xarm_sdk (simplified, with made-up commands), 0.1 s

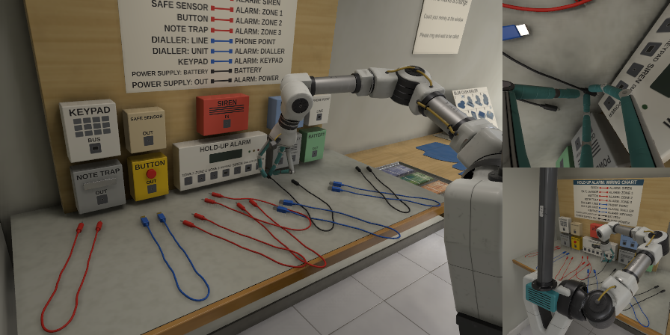R 696 -43 35, 34 -5 -94, 93 -13 35, 15, tips 0 -19 167, 10 6 201, -9 7 201. Base. Camera -26 717 495, 67 -63 -39, -67 -74 5
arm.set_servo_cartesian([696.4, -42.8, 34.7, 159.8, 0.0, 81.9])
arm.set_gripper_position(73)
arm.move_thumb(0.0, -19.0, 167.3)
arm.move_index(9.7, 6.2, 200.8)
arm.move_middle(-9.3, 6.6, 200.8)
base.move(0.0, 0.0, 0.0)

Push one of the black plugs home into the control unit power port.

arm.set_servo_cartesian([672.6, -56.1, 55.0, 159.9, 0.0, 77.5])
arm.set_gripper_position(0)
arm.move_thumb(0.0, -18.6, 167.5)
arm.move_index(-3.9, 5.2, 196.7)
arm.move_middle(4.2, 5.7, 196.6)
